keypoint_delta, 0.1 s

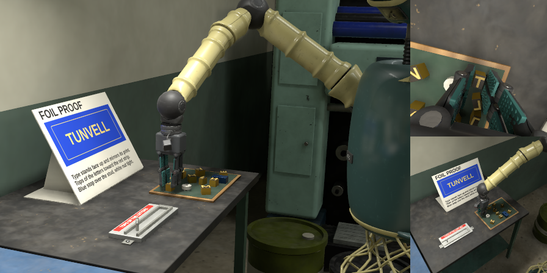R -95 492 1588, -1 100 -1, -92 0 38, 25. Base. Camera 536, 1 22 98, 100 -2 0

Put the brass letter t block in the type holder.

R500504499 B500500500
